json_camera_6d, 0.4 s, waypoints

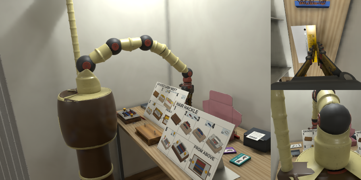R 424 137 1744, 9 96 25, 86 -20 46, 5. Base. Camera 662, -9 -96 -25
{"arm": {"position": [0.424, 0.137, 1.744], "rotation": [-0.497, -0.175, 0.850, 0.863, -0.197, 0.465], "gripper": 0.005}, "base": [0.000, 0.000, 0.000]}

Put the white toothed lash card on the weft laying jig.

{"arm": {"position": [0.414, 0.005, 1.679], "rotation": [-0.490, -0.176, 0.854, 0.868, -0.192, 0.458], "gripper": 0.000}, "base": [0.000, 0.000, 0.000]}
